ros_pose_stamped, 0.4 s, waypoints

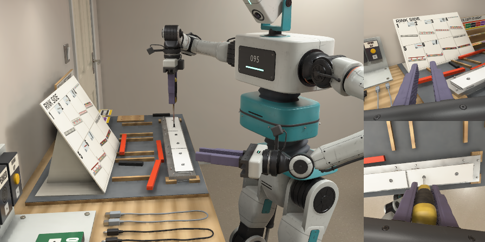R 302 -320 151, 0 0 -100, -58 -81 0, 29. L 465 213 130, 69 -72 0, -72 -69 0, 24. Base. Camera 972 1128 531, -42 -86 -28, -90 44 -1
right_pose: {position: {x: 0.3022, y: -0.3204, z: 0.1511}, orientation: {x: -0.952, y: 0.307, z: -0.001, w: 0.002}}
right_gripper: {position: 0.0287}
left_pose: {position: {x: 0.4654, y: 0.2132, z: 0.1299}, orientation: {x: 0.652, y: -0.277, z: 0.650, w: 0.276}}
left_gripper: {position: 0.0239}
base: {forward: 0.0000, left: 0.0000, turn_left: 0.000}

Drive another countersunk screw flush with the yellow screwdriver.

right_pose: {position: {x: 0.3006, y: -0.3226, z: 0.1491}, orientation: {x: -0.824, y: 0.566, z: 0.000, w: -0.002}}
right_gripper: {position: 0.0187}
left_pose: {position: {x: 0.4655, y: 0.2127, z: 0.1299}, orientation: {x: 0.651, y: -0.277, z: 0.650, w: 0.276}}
